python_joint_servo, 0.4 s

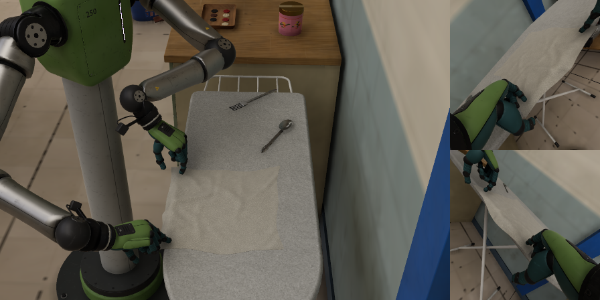R joints 20 56 -21 77 112 -62 -74, 537 -376 876, 17 29 -94, 49 80 33, 49, tips 15 6 126, 14 97 126, 6 44 71, -10 40 64, -21 39 57. L joints 64 0 -94 102 28 -106 108, 413 -118 893, 2 0 -100, -98 -18 -2, 25, tips 15 -19 124, 15 -74 125, 6 -44 75, -10 -40 66, -22 -39 59. Camera 1206 -1059 1924, -43 65 -62, 84 54 -1
right.servo_j([0.353, 0.979, -0.365, 1.348, 1.962, -1.075, -1.300])
right.gripper.move(0.049)
right.move_thumb(0.015, 0.006, 0.126)
right.move_index(0.014, 0.097, 0.126)
right.move_middle(0.006, 0.044, 0.071)
right.move_ring(-0.010, 0.040, 0.064)
right.move_little(-0.021, 0.039, 0.057)
left.servo_j([1.111, -0.008, -1.644, 1.785, 0.481, -1.847, 1.886])
left.gripper.move(0.025)
left.move_thumb(0.015, -0.019, 0.124)
left.move_index(0.015, -0.074, 0.125)
left.move_middle(0.006, -0.044, 0.075)
left.move_ring(-0.010, -0.040, 0.066)
left.move_little(-0.022, -0.039, 0.059)

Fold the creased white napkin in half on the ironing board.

right.servo_j([0.316, 0.927, -0.315, 1.291, 2.034, -1.087, -1.404])
right.gripper.move(0.026)
right.move_thumb(0.015, 0.014, 0.127)
right.move_index(0.015, 0.082, 0.129)
right.move_middle(0.006, 0.044, 0.067)
right.move_ring(-0.010, 0.040, 0.059)
right.move_little(-0.021, 0.039, 0.054)
left.servo_j([1.065, -0.044, -1.735, 1.786, 0.265, -1.922, 1.921])
left.gripper.move(0.007)
left.move_thumb(0.015, -0.032, 0.122)
left.move_index(0.016, -0.061, 0.123)
left.move_middle(0.006, -0.044, 0.072)
left.move_ring(-0.010, -0.040, 0.063)
left.move_little(-0.021, -0.039, 0.056)
